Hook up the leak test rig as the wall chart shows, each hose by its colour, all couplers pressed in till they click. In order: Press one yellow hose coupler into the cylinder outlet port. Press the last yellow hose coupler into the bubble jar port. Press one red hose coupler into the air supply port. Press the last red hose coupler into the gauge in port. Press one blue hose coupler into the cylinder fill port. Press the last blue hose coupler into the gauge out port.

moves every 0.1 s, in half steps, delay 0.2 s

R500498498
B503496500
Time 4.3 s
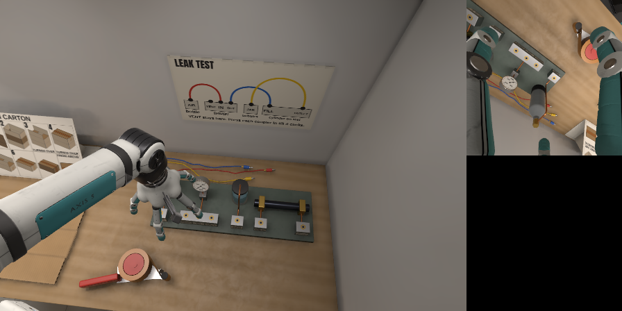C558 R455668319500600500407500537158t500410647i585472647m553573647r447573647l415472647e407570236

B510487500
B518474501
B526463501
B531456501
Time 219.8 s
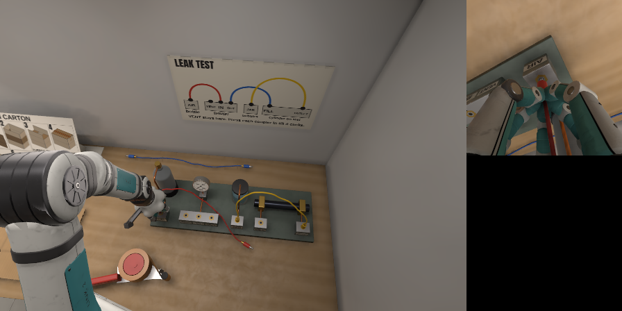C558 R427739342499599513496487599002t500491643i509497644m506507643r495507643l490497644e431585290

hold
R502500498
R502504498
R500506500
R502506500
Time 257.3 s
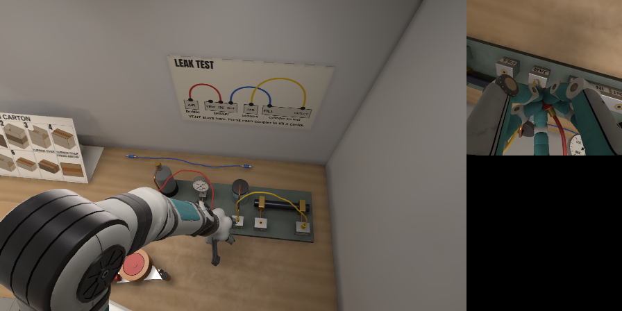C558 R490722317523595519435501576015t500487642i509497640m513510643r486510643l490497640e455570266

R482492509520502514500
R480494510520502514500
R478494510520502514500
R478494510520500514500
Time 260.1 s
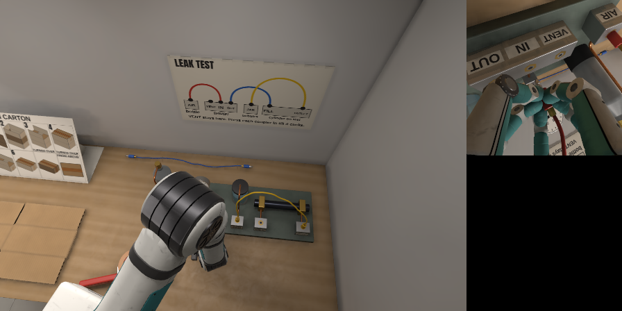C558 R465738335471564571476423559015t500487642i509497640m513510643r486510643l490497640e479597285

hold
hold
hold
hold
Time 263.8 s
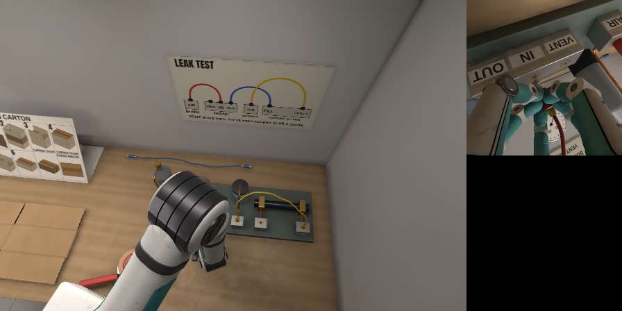C558 R465743336472564571475423559015t500487642i509497640m513510643r486510643l490497640e481601288

R498504500
R498504498
R500506498
R502506498l503501498
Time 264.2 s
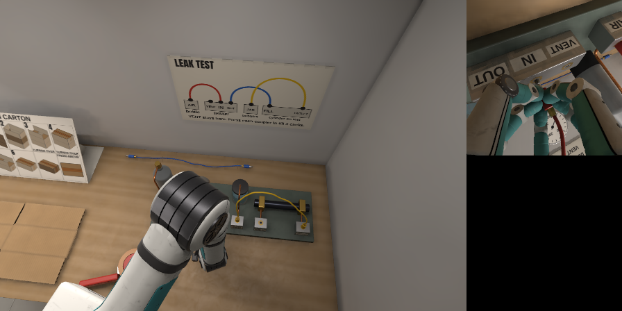C558 R465744336472564571475423559015t500487642i509497640m513510643r486510643l490497640e481601288

R500504498
hold
hold
hold
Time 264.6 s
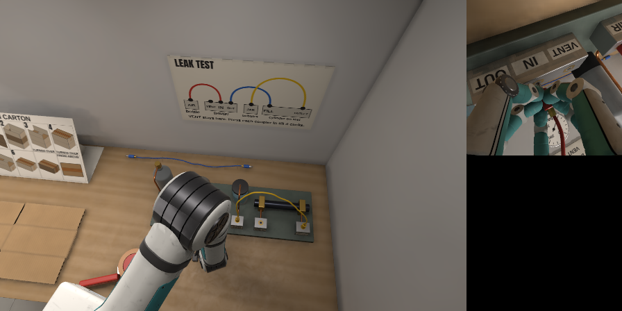C558 R465745336472564571475423559015t500487642i509497640m513510643r486510643l490497640e481603289

R500502498
hold
hold
hold
hold
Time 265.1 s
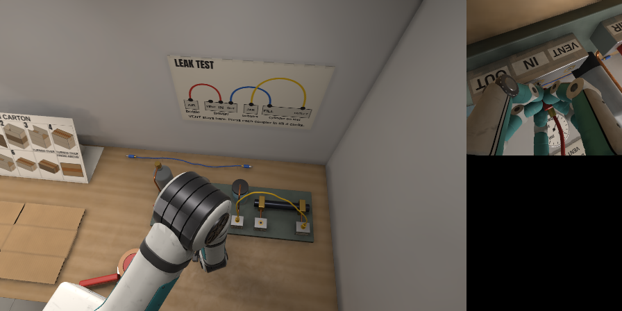C558 R465745336472564571475423559015t500487642i509497640m513510643r486510643l490497640e482603289

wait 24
R498504498
hold
R500504498
R500504500
hold
hold
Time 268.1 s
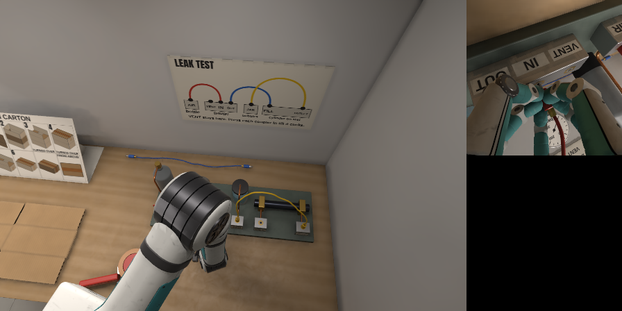C558 R465745336472564571475423559015t500487642i509497640m513510643r486510643l490497640e482603289

hold
hold
hold
hold
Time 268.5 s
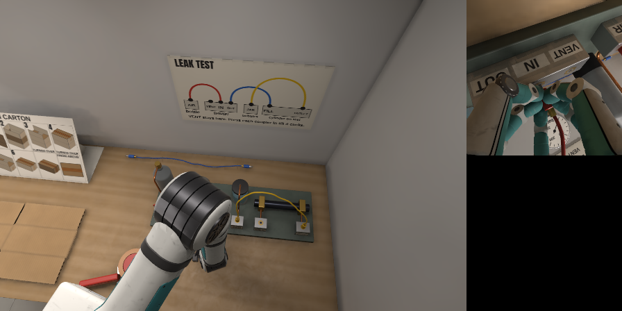C558 R465746336472564571475423559015t500487642i509497640m513510643r486510643l490497640e482604289

hold
hold
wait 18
R498500498496504499500
R498500498493506496500
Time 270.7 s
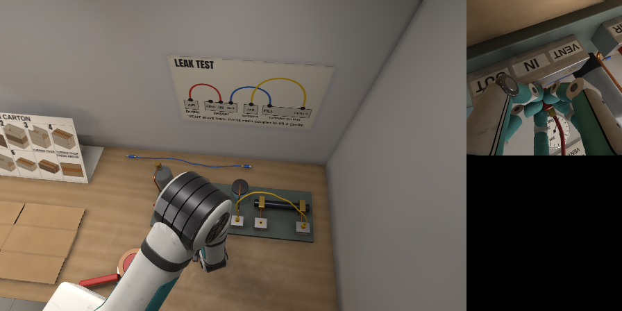C558 R465746336472564571475423559015t500487642i509497640m513510643r486510643l490497640e482604289

R498498498491510496500
R498498498487514495500
R498498498485516495500
R496496497484516497500
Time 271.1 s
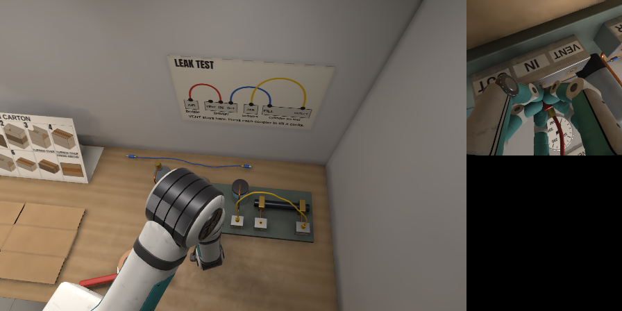C558 R465746336478570568478428566015t500487642i509497640m513510643r486510643l491497640e477600290

R496496497486516497500
R498498498486516497500
R498498498486518497500
R496498497486518497500
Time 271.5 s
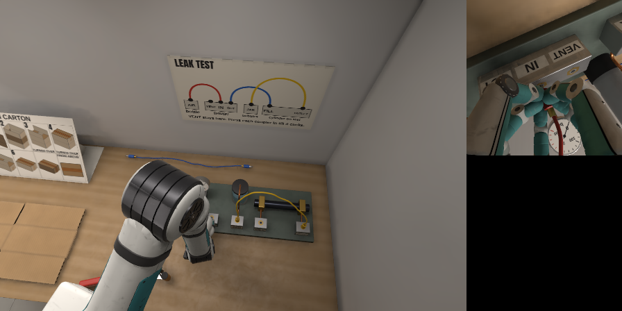C558 R465745335486576563484436575015t500487642i508497640m513510642r486510643l491497640e471596290

R496498499488518498500t500504499i496502498m491495495r510494495l504501499
R496498497488518498500
R498496498488518500500i496502498m491494495r510494495
R498498500488518500500t500504498i495502498m490494495r511494495l505502498
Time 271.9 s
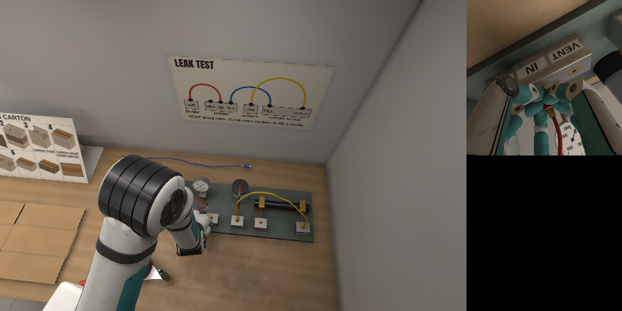C558 R464745335497583556495444583013t500488642i508497640m512509642r487509643l492497640e463592291

R498498500486518499500t500505498r511493494l505502497
R496498499486518499500m490493494r511493494
R498498500487520502500i494502497m489493494
R498498498487518502500r511492494l506501497
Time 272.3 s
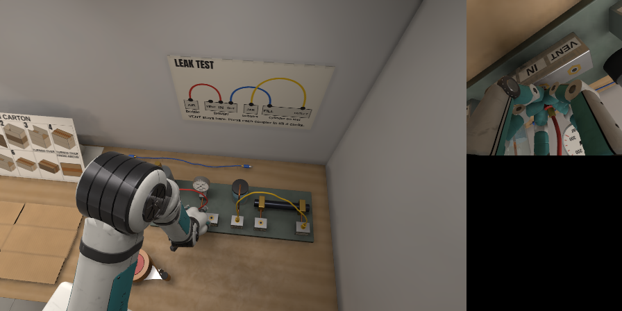C558 R464745335504588547507453588013t500488643i508498640m512509643r487509643l492498640e457589291

R500498500485516501500t500505498m489492494
R500498500483514503500t500505497r512492493
R500498500483510503500t500506497i493502496r512492493l506502496
R500498500483508503500m488492493
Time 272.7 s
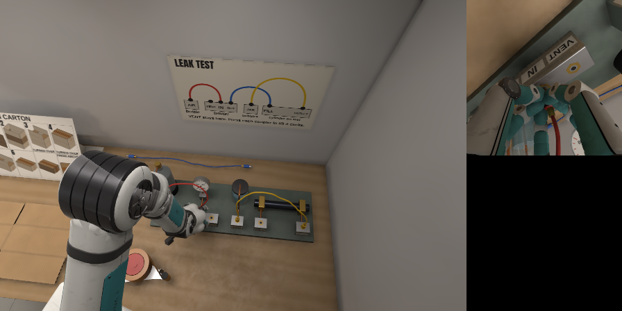C558 R464745335508593537519462591012t500488643i507498641m512509644r487509644l493498641e453587290

R500498498481506504500
R502498500478504506500
R502498500478502506500t500506497
R502498500478500506500
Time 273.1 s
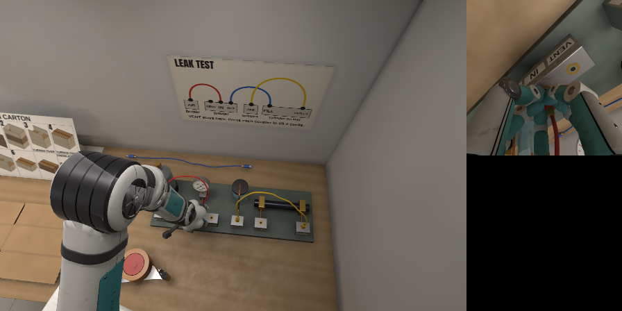C558 R464745335506597523524476594012t500489643i506498641m512509644r487509644l493498640e452587290

R502498498481498504500l506502497
R502498498485498503500r512492493
R502498498491498502500m488491492r512491492
Ri493502496l506502496
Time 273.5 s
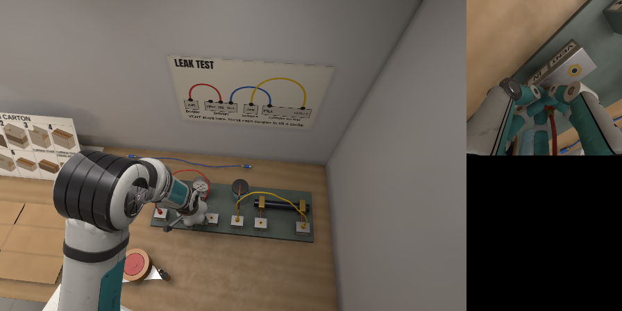C558 R464744335503599511524489596012t500489643i506498641m512509644r487509644l493498641e452588291

hold
Rl506502496
Rt500507496
hold
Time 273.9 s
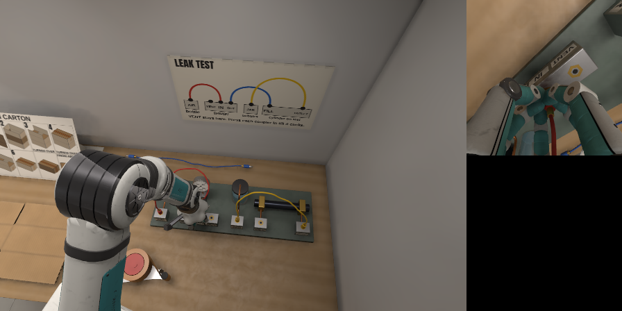C558 R464744335502600508524492597012t500489643i506498641m512509644r488509644l493498641e452588291

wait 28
R501500496t500494504i510496506m499504503r501505503l491497506
Rt500492503i512496506m500508503r499508503l488496506
Rt500489502i515495505m502511503r497512503l486495505
R500498498t500497501i506498502m498507502r501508502l494498502
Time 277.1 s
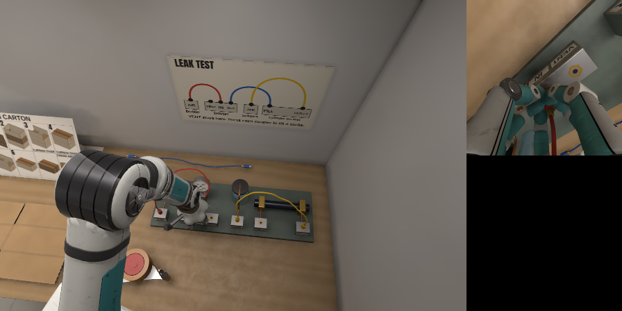C558 R464744335502600508524491597013t500488644i507498642m513509645r487509644l493498641e452588291

R500498498t500497501i505498501m498508501r502508501l495499501
Rt500495500i505498500m500509500r500508500l494498500
Rt500491500i509497500m504511499r496510499l491497500
Ri507498500m504506499r496505499
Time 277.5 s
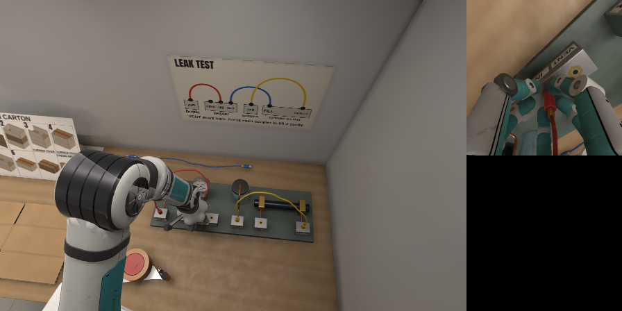C558 R464744335502600508524491597030t500479647i520493647m513520648r487521648l480494647e452588291

Rm503500499r497500499
Rm501497500r499497500
R502496500m501497500
R503494505m500498500r500498500
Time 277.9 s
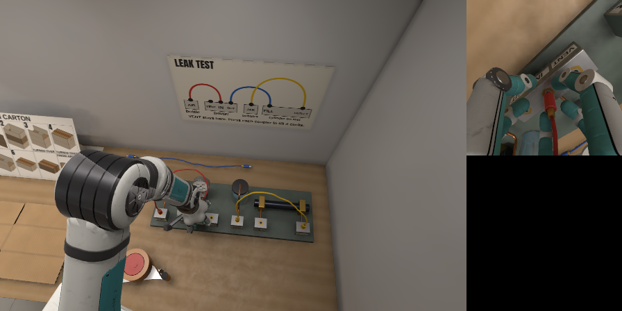C558 R464744335502600508524492597045t500471647i527491647m517527647r483527647l473491646e452588291

R504492509
R504492509
R503490507
R503490505
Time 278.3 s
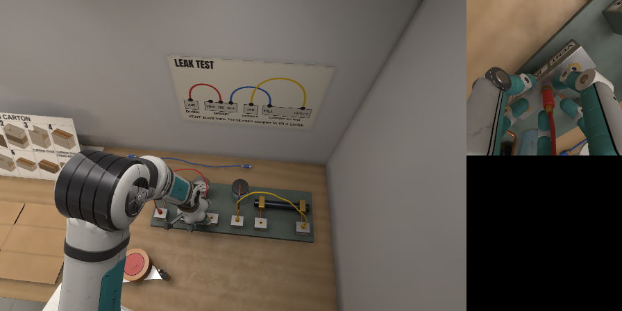C558 R464743336502600508524492597043t500471647i527491647m517524647r483524647l472491646e452588291

R502488502
R502486502
R502488500
R502490500
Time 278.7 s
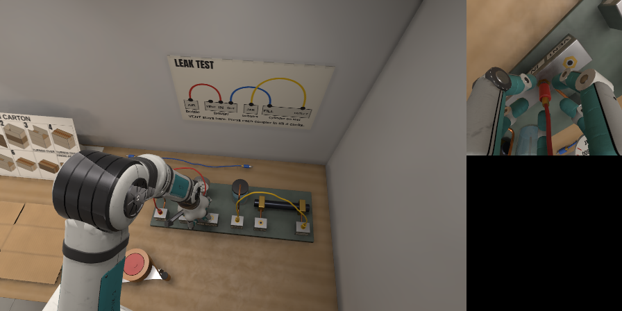C558 R464741338502600508524492597043t500471647i527491647m517524647r483524647l472491646e452587290

hold
hold
hold
R501498496t500504500i497501500m498497500r502497500l503501500
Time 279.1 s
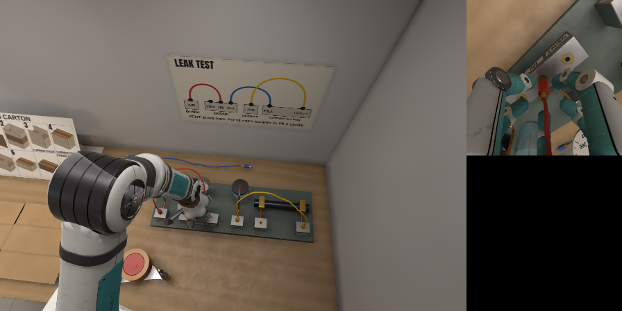C558 R465740338502600508524491597043t500471647i527491647m517524647r483524647l472491646e452586289

Rt500506500i495502500m497495500r503496500l504501500
Rr503496500l504501500
R501498496t500506500i495502500m497495500r503496500l505502500
Ri496501500m497496500r503496500l505502500
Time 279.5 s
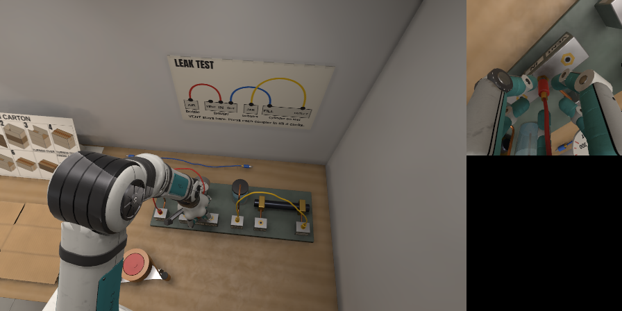C558 R464740338502600508524492597037t500474647i525492647m516522647r484522647l474491647e451586289

hold
Rt500506497i491503496m494493496r505493496l508502496
Rt500500499i499500500m499499500r501499500l502500500
Rt500503500i498501500m498498500r501498500l502501500
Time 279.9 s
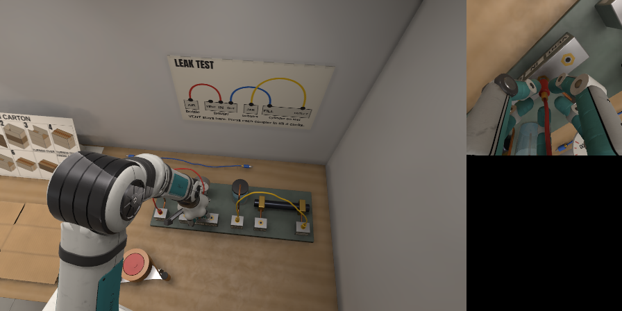C558 R464740338502600508524492597026t500480647i520493647m512517647r487517647l479493647e451586289

Rt500502502i498500502m499498502r501499502l501501502
Rt500503501i497501501r502497501l503501501
Rt500503500i496501500m498497500r503496500l504501500
Rt500504498i495502497m497495497r503496497l505501497
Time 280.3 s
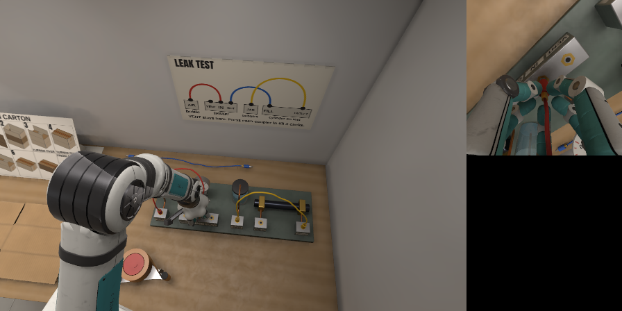C558 R464740338502600508524492597019t500483647i517494647m510514647r489515646l482494646e451586289

Rt500511494i486505491m491488491r508488491l513504492
Rt500502500i498501500m498498500r502498500l502501500
Rt500502501i499500502m500501502
Rt500502499i497501499m498497498r501498499l502501499
